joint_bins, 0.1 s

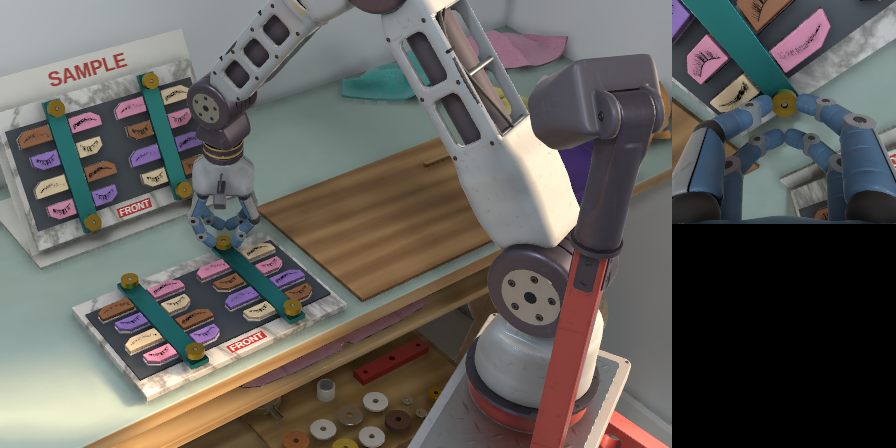R joints 8 34 109 -5 35 -33, 822 -87 47, 3 -6 -100, 87 49 0, 20, tips 18 -17 147, 18 19 147, -18 7 142, -18 -7 142. Torso joints 383. Base. Camera 94 1056 1051, 34 -73 -59, -89 -46 5

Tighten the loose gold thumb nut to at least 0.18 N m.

128 128 128 127 131 171 11 128 128 128 128 128 128 128 128 128 128 128 128 128 128 128 128
